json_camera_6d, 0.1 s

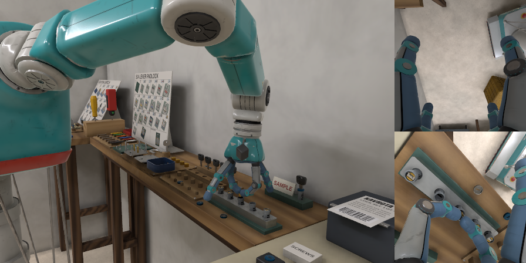R 93 135 692, -8 99 11, -54 -14 83, 3, tips 0 -8 111, 86 0 116, 0 9 111, -87 0 116. L -712 -164 1263, 0 98 18, 96 5 -26, 126, tips 0 73 123, 73 0 123, 0 -73 123, -73 0 123. Base. Camera 294, 0 -98 -18
{"right": {"position": [0.093, 0.135, 0.692], "rotation": [-0.840, -0.007, -0.543, -0.537, -0.140, 0.832], "gripper": 0.003, "thumb": [0.000, -0.008, 0.111], "index": [0.086, 0.000, 0.116], "middle": [0.000, 0.009, 0.111], "ring": [-0.087, 0.000, 0.116]}, "left": {"position": [-0.712, -0.164, 1.263], "rotation": [0.263, -0.169, 0.950, 0.965, 0.047, -0.259], "gripper": 0.126, "thumb": [0.000, 0.073, 0.123], "index": [0.073, 0.000, 0.123], "middle": [0.000, -0.073, 0.123], "ring": [-0.073, 0.000, 0.123]}, "base": [0.000, 0.000, 0.000]}

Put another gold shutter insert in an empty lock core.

{"right": {"position": [0.092, 0.139, 0.693], "rotation": [-0.839, -0.020, -0.544, -0.537, -0.137, 0.833], "gripper": 0.000, "thumb": [0.000, -0.006, 0.109], "index": [0.086, 0.000, 0.116], "middle": [0.000, 0.005, 0.109], "ring": [-0.087, 0.000, 0.116]}, "left": {"position": [-0.712, -0.164, 1.263], "rotation": [0.263, -0.169, 0.950, 0.965, 0.047, -0.259], "gripper": 0.126, "thumb": [0.000, 0.073, 0.123], "index": [0.072, 0.000, 0.123], "middle": [0.000, -0.073, 0.123], "ring": [-0.073, 0.000, 0.123]}, "base": [0.000, 0.000, 0.000]}
